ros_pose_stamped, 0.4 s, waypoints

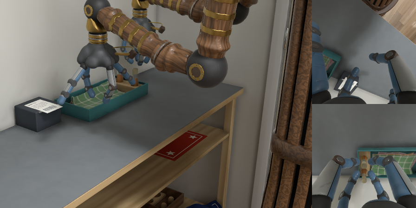R 758 -146 157, 1 0 -100, 60 80 0, 41, tips 0 -30 179, 30 0 178, 0 30 179, -31 0 179. L 548 262 159, 0 0 -100, -100 7 0, 50, tips 0 35 179, 146 0 157, 0 -35 179, -145 0 158. Base. Camera -531 1216 700, 61 -70 -37, -75 -67 3
right_pose: {position: {x: 0.7575, y: -0.1456, z: 0.1571}, orientation: {x: 0.319, y: 0.948, z: 0.001, w: 0.005}}
right_gripper: {position: 0.0407}
right_thumb: {thumb_x: 0.0000, thumb_y: -0.0301, thumb_z: 0.1786}
right_index: {index_x: 0.0301, index_y: -0.0001, index_z: 0.1784}
right_middle: {middle_x: 0.0001, middle_y: 0.0302, middle_z: 0.1788}
right_ring: {ring_x: -0.0308, ring_y: -0.0004, ring_z: 0.1786}
left_pose: {position: {x: 0.5482, y: 0.2624, z: 0.1589}, orientation: {x: 0.682, y: -0.731, z: -0.001, w: 0.000}}
left_gripper: {position: 0.0503}
left_thumb: {thumb_x: 0.0000, thumb_y: 0.0348, thumb_z: 0.1789}
left_index: {index_x: 0.1462, index_y: -0.0001, index_z: 0.1573}
left_middle: {middle_x: 0.0003, middle_y: -0.0351, middle_z: 0.1789}
left_ring: {ring_x: -0.1454, ring_y: 0.0000, ring_z: 0.1578}
base: {forward: 0.0000, left: 0.0000, turn_left: 0.000}

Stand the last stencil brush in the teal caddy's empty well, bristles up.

right_pose: {position: {x: 0.6808, y: -0.1564, z: 0.1886}, orientation: {x: 0.318, y: 0.948, z: 0.000, w: 0.001}}
right_gripper: {position: 0.0419}
right_thumb: {thumb_x: 0.0000, thumb_y: -0.0304, thumb_z: 0.1786}
right_index: {index_x: 0.0308, index_y: -0.0001, index_z: 0.1785}
right_middle: {middle_x: 0.0001, middle_y: 0.0312, middle_z: 0.1786}
right_ring: {ring_x: -0.0319, ring_y: -0.0004, ring_z: 0.1787}
left_pose: {position: {x: 0.5478, y: 0.2623, z: 0.1592}, orientation: {x: 0.682, y: -0.731, z: -0.001, w: 0.000}}
left_thumb: {thumb_x: 0.0000, thumb_y: 0.0347, thumb_z: 0.1789}
left_index: {index_x: 0.1457, index_y: -0.0001, index_z: 0.1573}
left_middle: {middle_x: -0.0005, middle_y: -0.0356, middle_z: 0.1792}
left_ring: {ring_x: -0.1449, ring_y: 0.0000, ring_z: 0.1583}
base: {forward: 0.0000, left: 0.0002, turn_left: 0.000}
